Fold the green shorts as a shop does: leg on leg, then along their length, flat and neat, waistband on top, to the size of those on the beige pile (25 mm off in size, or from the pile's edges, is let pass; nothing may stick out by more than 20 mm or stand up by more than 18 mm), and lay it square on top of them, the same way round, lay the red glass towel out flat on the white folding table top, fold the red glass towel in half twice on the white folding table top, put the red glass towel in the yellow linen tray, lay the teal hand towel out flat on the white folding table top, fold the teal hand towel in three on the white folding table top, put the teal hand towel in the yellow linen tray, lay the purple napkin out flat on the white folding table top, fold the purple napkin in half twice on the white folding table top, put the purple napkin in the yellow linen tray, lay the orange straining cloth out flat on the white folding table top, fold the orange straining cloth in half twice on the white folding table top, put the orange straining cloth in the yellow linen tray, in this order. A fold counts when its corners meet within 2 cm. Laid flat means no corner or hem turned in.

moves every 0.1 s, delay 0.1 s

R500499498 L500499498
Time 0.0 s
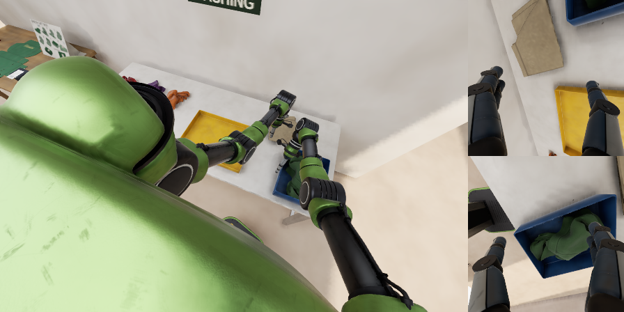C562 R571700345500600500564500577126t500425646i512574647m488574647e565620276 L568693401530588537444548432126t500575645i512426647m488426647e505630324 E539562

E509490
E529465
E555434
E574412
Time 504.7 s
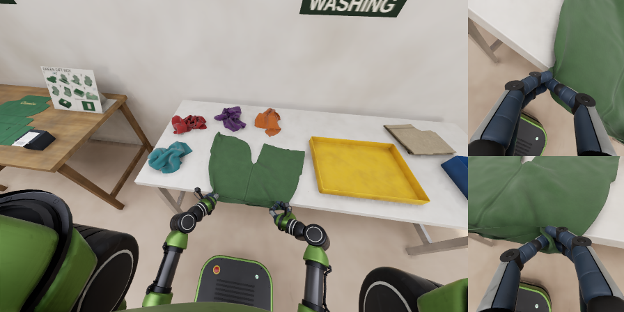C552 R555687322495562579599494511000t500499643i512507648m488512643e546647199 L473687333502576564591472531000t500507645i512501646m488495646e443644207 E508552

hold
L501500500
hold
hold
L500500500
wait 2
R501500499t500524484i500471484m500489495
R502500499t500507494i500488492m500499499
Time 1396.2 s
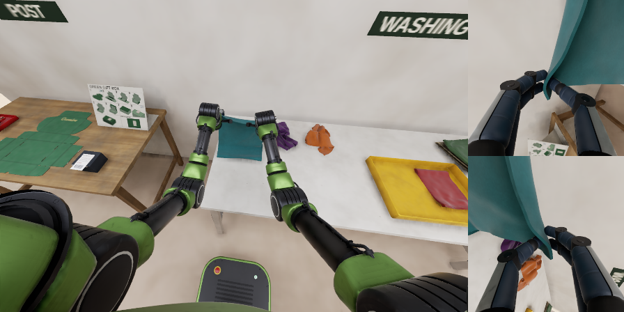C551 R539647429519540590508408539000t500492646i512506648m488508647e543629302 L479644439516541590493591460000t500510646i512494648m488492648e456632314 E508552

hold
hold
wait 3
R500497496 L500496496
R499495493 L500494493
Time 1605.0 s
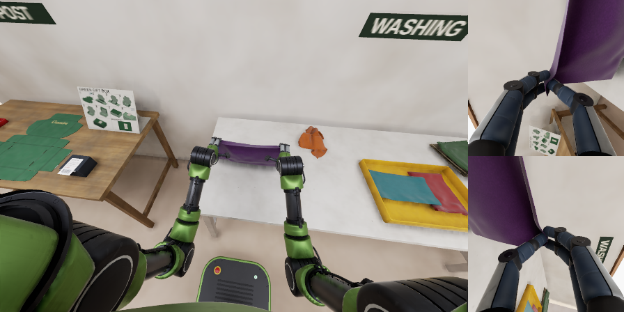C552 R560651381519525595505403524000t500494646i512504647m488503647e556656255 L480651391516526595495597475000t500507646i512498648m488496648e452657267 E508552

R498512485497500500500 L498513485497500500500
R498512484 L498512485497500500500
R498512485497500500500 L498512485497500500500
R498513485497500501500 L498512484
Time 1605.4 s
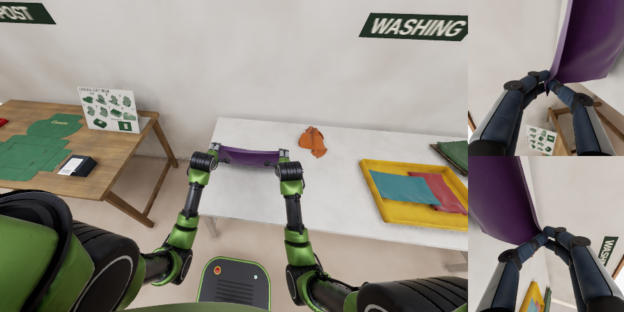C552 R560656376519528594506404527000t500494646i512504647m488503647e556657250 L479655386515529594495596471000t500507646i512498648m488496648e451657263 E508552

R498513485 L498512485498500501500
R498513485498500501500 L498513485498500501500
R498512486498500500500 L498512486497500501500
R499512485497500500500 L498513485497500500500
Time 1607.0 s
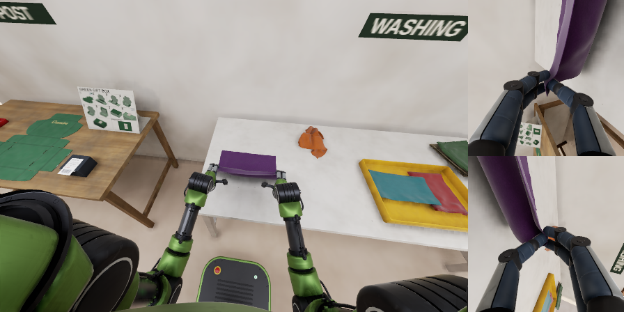C552 R557674357518541590508409540000t500494646i512504647m488503647e558658232 L477674367515541590493591459000t500507646i512498648m488496648e446658244 E508552

R498513485497500501500 L498512485497500500500
R498513485497500501500 L498512486497500500500
R498513485497500501500 L498513486497500501500
R498512485497500501500 L498513486497500501500
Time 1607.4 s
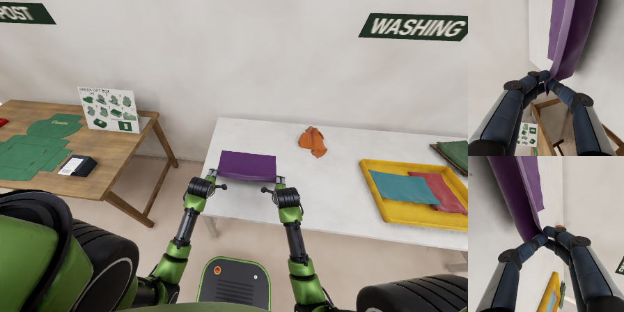C552 R556679352517544588509410543000t500494646i512504647m488503647e559658227 L476679362515545588493590456000t500507646i512498648m488496648e445657240 E508552

R498512485497500500500 L498512485497500501500
R498513485497500500500 L498512485497500500500
R498513485497500500500 L498512485497500500500
R498513485497500501500 L498512485497500500500
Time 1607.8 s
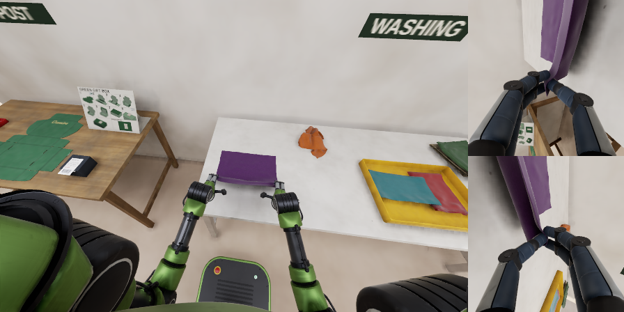C552 R556684347517547586509412546000t500494646i512504647m488503647e559657223 L475684357514548587492588453000t500507646i512498648m488496648e443657236 E508552

R498513485497500501500 L498513485497500501500
R498513485497500501500 L498513486497500501500
R498513485497500501500 L498513486497500501500
R498513485497500501500 L498513485497500500500
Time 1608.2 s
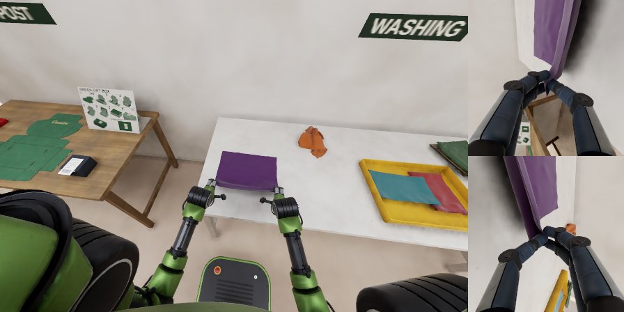C552 R555689342517551585510414550000t500494646i512504647m488503647e560657219 L475688352514551585491586450000t500507646i512498648m488496648e442656233 E508552

R498512486497500500500 L498512485497500500500
R498512486497500500500 L498512485497500501500
R499512486497500501500 L498512486497500501500
R499513486497500501500 L498513486497500501500
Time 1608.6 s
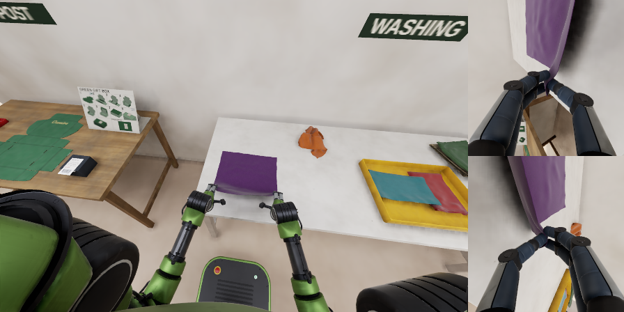C552 R554693337517554583511416553000t500494646i512504647m488503647e561656216 L474693347513554583491584446000t500507646i512498648m488496648e440655229 E508552

R499513486497500501500 L498513486497500500500
R498513485497500501500 L498513485496500500500
R498512485496500501500 L498512485496500500500
R498512485 L498512486497500501500
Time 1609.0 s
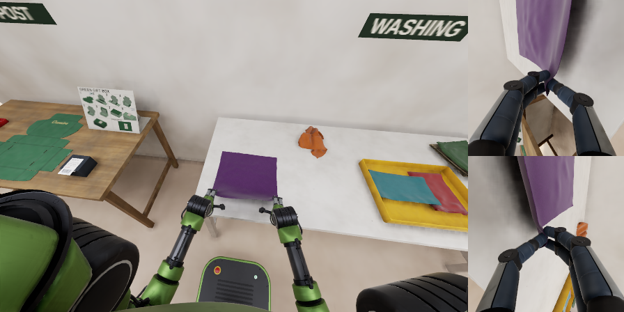C552 R554698332516557581512418556000t500494646i512504647m488503647e562655213 L473698342513558581491582443000t500506646i512498648m488496648e439654226 E508552

R498512485496500500500 L499513486497500501500
R498512485497500500500 L499513485497500501500
R498512486496500501500 L499512485496500501500
R498512486496500501500 L498512485496500501500
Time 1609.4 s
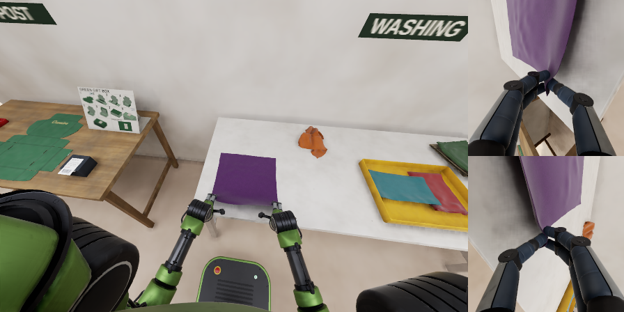C552 R553702327516560578512420559000t500494646i512504647m488503647e563654210 L473702338513561578490579440000t500506646i512498648m488496648e438653224 E508552

R497512485496500501500 L497512484496500500500
R497512484496500501500 L497512484496500500500
R498511485496500501500 L498511485496500501500
R499509487 L499508487497500501500
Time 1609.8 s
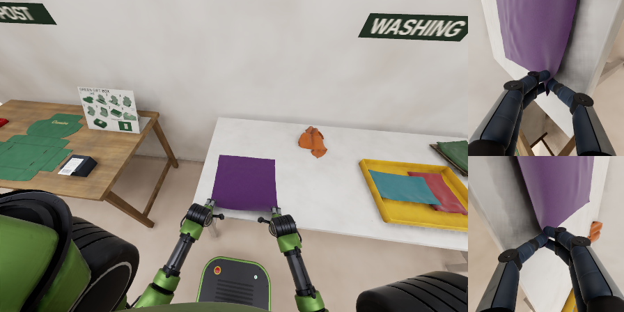C552 R552707322515564575513423563000t500494646i512504647m488503647e564653207 L472707332512565575489576436000t500506646i512498648m488496648e436652221 E508552

R499507490497500501500 L499506490497500501500
R499504493 L499504494498500500500
R499502497499500500500 L499502497
R500500499
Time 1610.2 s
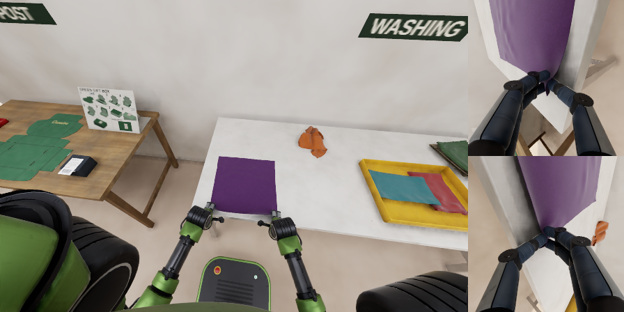C552 R552709319514567573514426565000t500494646i512504647m488503647e564653206 L472709329512567573489574434000t500506646i512498648m488496648e435652220 E508552

hold
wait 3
R500500501 L501499500
hold
hold
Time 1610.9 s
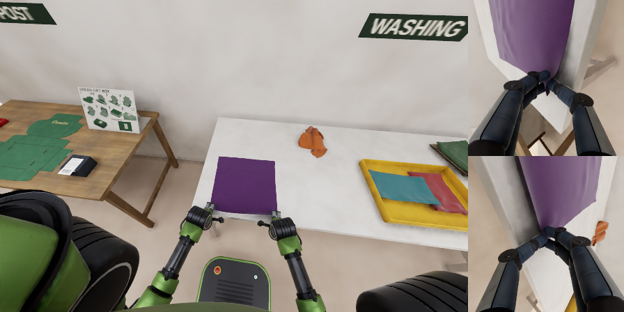C552 R552709319515567573514425565000t500494646i512504647m488503647e564653206 L472709329512567573489574434000t500506646i512498648m488496648e435652220 E508552

L500500500
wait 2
R500498501t500512494i500488495m500490495 L500498502t500487493i500510494m500512494
R501496503t500507497i500494497m500495497 L500496504t500492496i500505496m500506496
R501493506t500493499i500508499m500509499 L501493506t500506499i500491499m500493499
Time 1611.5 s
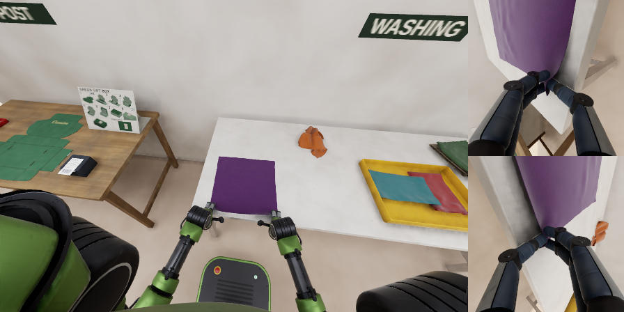C552 R552709320515567573514425565000t500494646i512505648m488503647e564653206 L472709330512567573489574434000t500506646i512498648m488496648e435652220 E508552

R502491507t500497500i500503499m500504499 L501492507t500502500i500496499m500497499
R501491507t500488500i500512499m500513500 L501492507t500511500i500487499m500489499
R501493506t500483501i500517500m500518501 L501493506t500517501i500481500m500482500
R501495504t500483500i500517500m500518500 Lt500518500i500482500m500482500
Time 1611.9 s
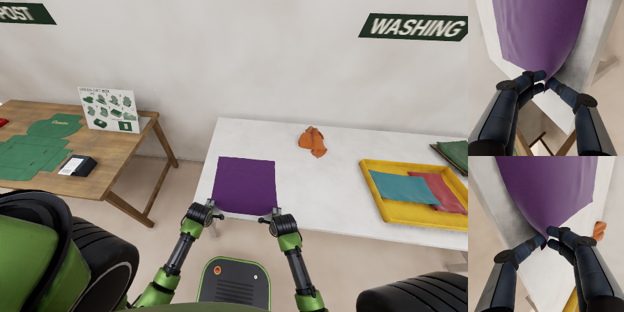C552 R553706322515567573514426565007t500487645i512511646m488511646e563653208 L472706332512567573489574434006t500512645i512490646m488489646e437653222 E508552

Rt500489500m500512500 Lt500512500
Lm500494500
L500500500
hold
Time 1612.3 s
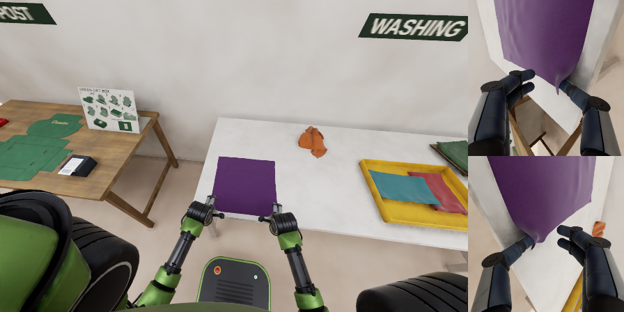C552 R553705323515567573514425565036t500473645i512526647m488526647e563654209 L472706333512567573489574434036t500527645i512474646m488474647e437653223 E508552

Rt500499500i500501500 L500500499i500499500
R499500497 L500500497501500500500
R499500493501500500500t500499500i500501500m500501500 L499499493t500501500i500499500m500499500
R498499489502499500500 L499499489502500500500i500499500
R498499486503499499500t500498500i500502500m500502500 L498499486502500499500t500502500i500498500m500498500
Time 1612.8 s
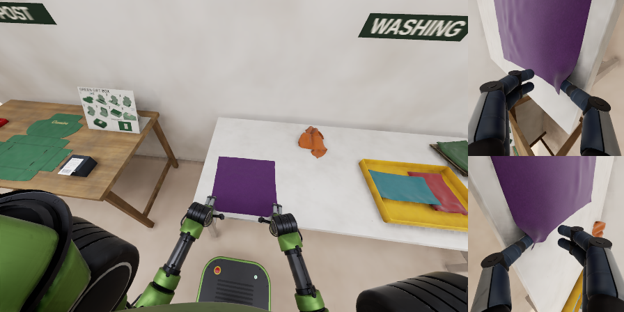C552 R553706321515566573514425565037t500472646i512527647m488526647e563653208 L472706331512567574489574434037t500528645i512473646m488473647e436653222 E508552

R498499484m500502500 L498499483503500499500
R498500483503500499500t500497500i500503500m500504500 L497499483503500499500t500503500i500497500m500497500
R498499483503500500500m500503500 L497499483503500500500t500503500m500497500
R498498484503500500500t500496500i500504500m500504500 L497498484503500500500t500504500i500496500m500496500
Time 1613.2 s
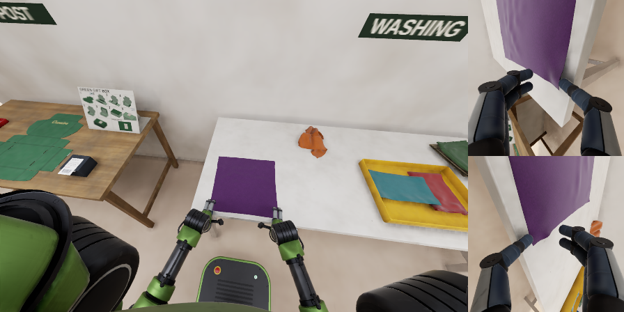C552 R552705316515564576512423562042t500470646i512529647m488529647e566651202 L472705326512564576490577437042t500530646i512471646m488471647e433650216 E508552

R498497484503500499500 L498497483504500500500
R498498484504500499500t500496500i500504500m500504500 L498497483504500499500t500504500i500496500m500496500
R497500484506500499500t500492500i500508500m500508500 L498500484506500499500t500508500i500492500m500492500
R496503484509500499500t500496500i500504500m500504500 L498502485508500498500t500504500i500496500m500496500
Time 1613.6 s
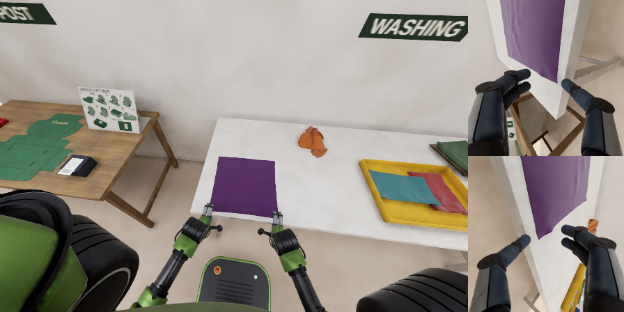C552 R551705311515560578512420559050t500466646i512533647m488533647e570648197 L471704320512561578490579440049t500534646i512467646m488467647e428646211 E508552

R496504487509500498500t500491500i500509500m500509500 L498504487509500498500t500509500i500491500m500491500
R496504490508500498500 L498504490508500498500
R498503495
L499502497
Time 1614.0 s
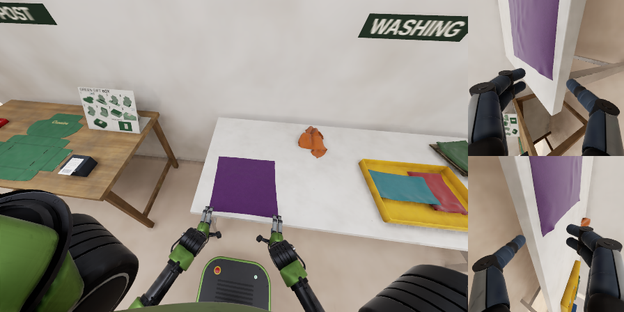C552 R550706307517552584510415551067t500457646i512541647m488541647e578645193 L470705317513553584492585448066t500543646i512459647m488459647e421642207 E508552

hold
hold
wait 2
L500500501
hold
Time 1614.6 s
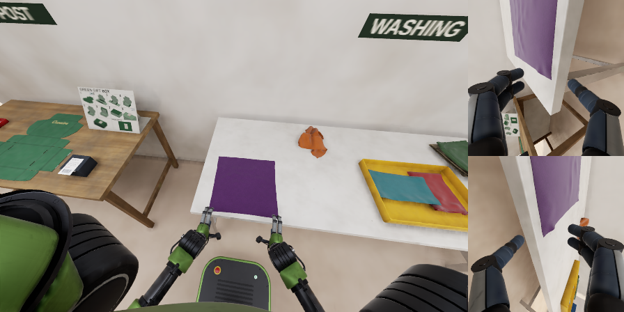C552 R550706306517551584510414550069t500456646i512542647m488542647e579644193 L470706316514552584492586449069t500544646i512458646m488458647e420641206 E508552

L500501501
hold
hold
hold
hold
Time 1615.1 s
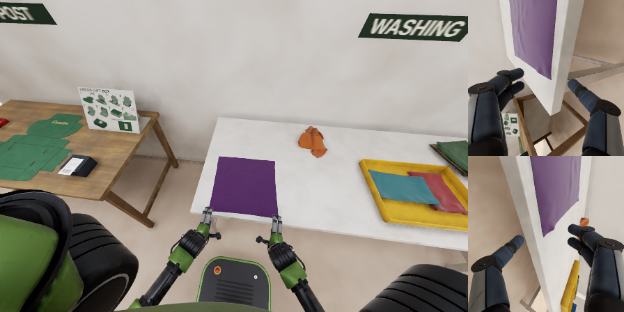C552 R550706306517551584510414550069t500456646i512542647m488542647e579644193 L470706316514552584492586449069t500544646i512458646m488458647e420642206 E508552

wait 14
R500502500500499500500 L500502501
R500506501t500499500i500501500m500501500 L500505502t500501500i500499500m500499500
R501510501500499500500 L501509503
R502512502500499500500 L501511503501500501500
R502513503500498500500 L501513503
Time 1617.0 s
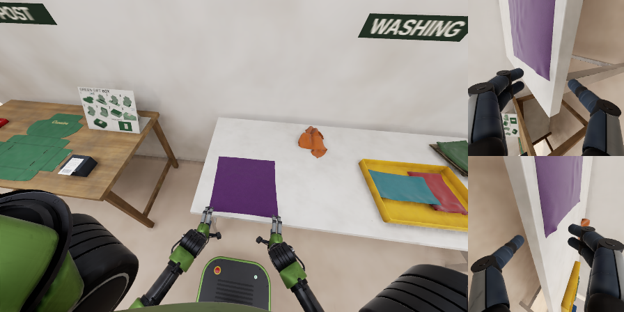C552 R550708307516551584509414550070t500456646i512543647m488543647e579644193 L470708317514552585492586449070t500544646i512457646m488457647e421642207 E508552

R502513503i500501500m500501500 L501513503i500499500m500499500
R501511503500498500500 L501512503
R501509502 L501509502
L500506501
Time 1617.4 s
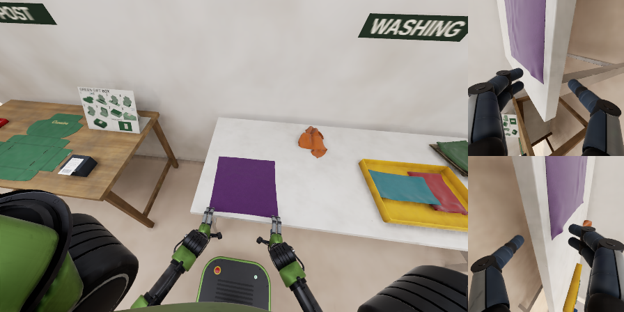C552 R551712308514551585508414550071t500455646i512543647m488543647e576645193 L471712318513551585491586450071t500544646i512457646m488457647e422643209 E508552

R500503500
hold
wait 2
R500501502 L500501501
R501503505t500499500i500501500m500501500 L501503503t500501500i500499500m500499500
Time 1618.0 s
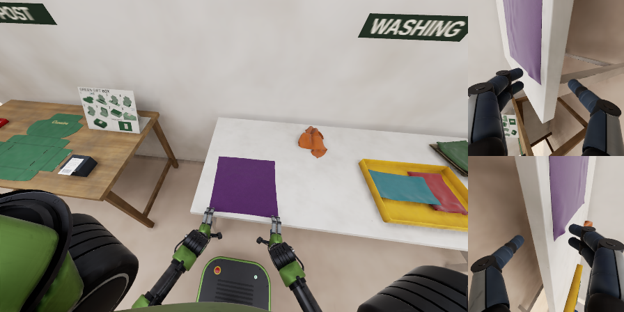C552 R551714308514551585508414551071t500455646i512543647m488544647e576645193 L470713318513551585491586450071t500545646i512457646m488457647e422644209 E508552

R501506509 L501506505500501499500
R501509512501500500500 L502509506
R501512512t500499500i500501500 L501512506t500501500i500499500m500499500
R501514510 L501514506501500500500
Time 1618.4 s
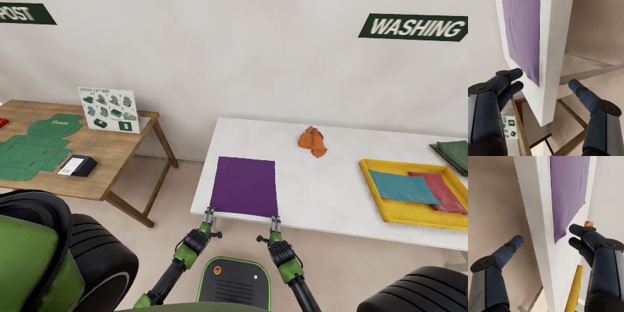C552 R551715310514551585508414550072t500455646i512544647m488544647e573647195 L471715320514551585491586450072t500545646i512456646m488456647e424645210 E508552

R501513506501500500500 L501513504
R500510504 L500511502
R500507501 L500506501
hold
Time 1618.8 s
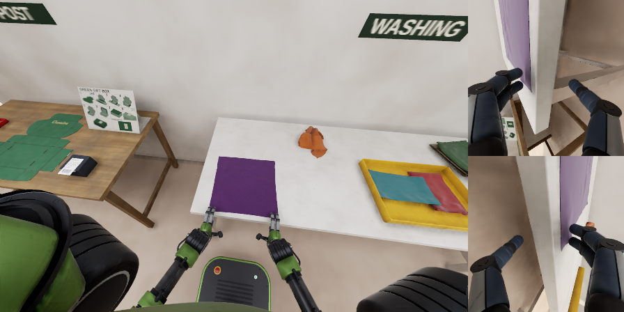C552 R551720313514550586508413549073t500454646i512544647m488544647e571648197 L471720321514550585491586451073t500546646i512456646m488456647e426646211 E508552

hold
hold
R500501500 L500502501
R500502500 L500503501
R499503499 L500504499500499499500
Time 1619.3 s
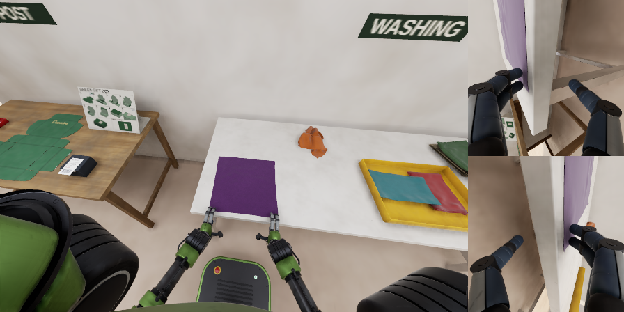C552 R551721313514550586508413549073t500454646i512544647m488544647e571648197 L471721321514550585491586450073t500546646i512456646m488456647e426646212 E508552

R499503498 L499504497
R499502495 L499504495
R499501492 L499502494
R499500490 L499501492
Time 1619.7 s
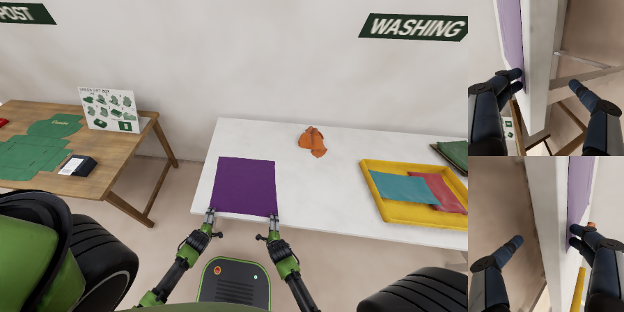C552 R551722313514550586508413549074t500454646i512545647m488545647e572648197 L471722321514550585493587451074t500546646i512455646m488455647e426646212 E508552

R499499490 L499500492
R499499491 L499500492i500502500m500502500
R499500491 L499500492
R499500491 L499500492m500503500
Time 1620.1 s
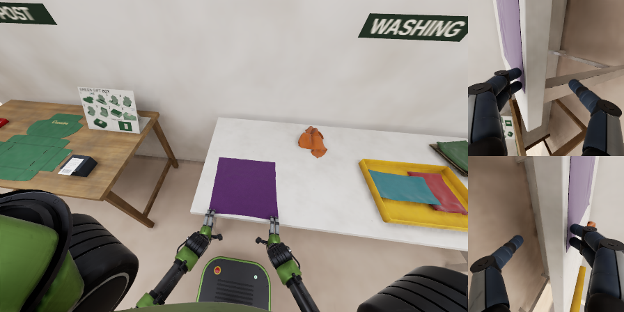C552 R551722309514550586508413549074t500454646i512545647m488545647e574647196 L471722318514550585493587450075t500546646i512454646m488454647e424645211 E508552

R498500490t500501500 L499500493i500501500m500501500
R498499490i500499500 L499500493t500496500i500503500m500503500
R498499491 L499500493t500499500i500501500m500501500
R499499492 L499500493t500495500i500504500m500504500
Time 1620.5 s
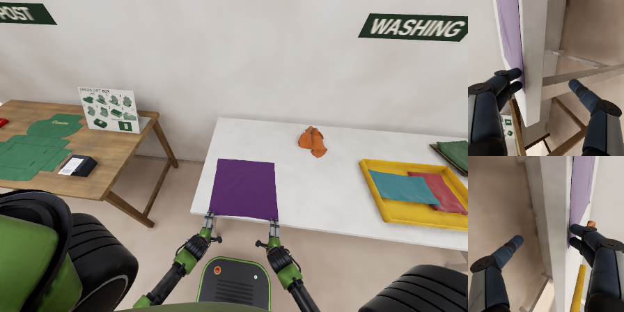C552 R550722306514550586508413549073t500455646i512545647m488545647e578646195 L470722316514550585493587450074t500545646i512454646m488454647e421644210 E508552

R499500494 L499500495t500502500i500502500m500502500
Lt500502500
Lm500502500
R500500500 L500500500i500502500m500503500
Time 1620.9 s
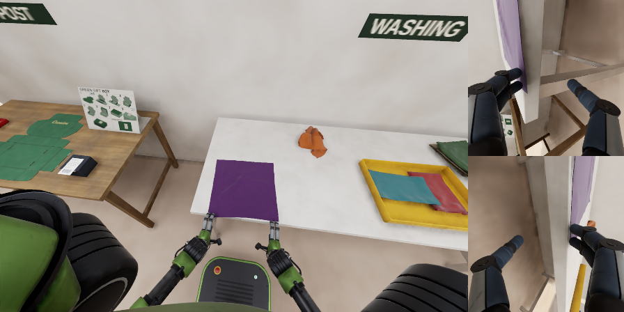C552 R550722304514550586508413549073t500455646i512545647m488545647e580645194 L470722314514550585493587450072t500544646i512455646m488454647e419643210 E508552

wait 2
R502496504t500499500i500501500 Li500502500m500503500
R503492507
Li500503500
R501496503 Lm500503500
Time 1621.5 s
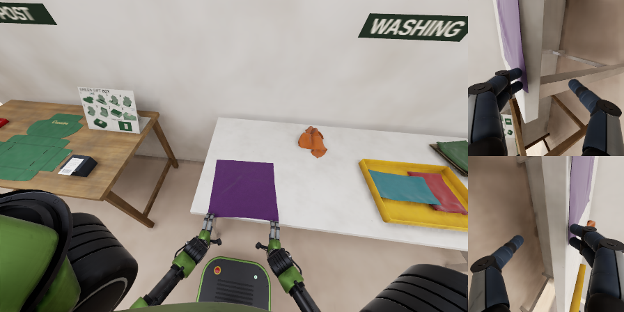C552 R550720305514550586508413549073t500455646i512545647m488545647e579645194 L470722314514550585493587451073t500545646i512455646m488455646e419643210 E508552

R501499501
Li500502501
hold
Lm500503500
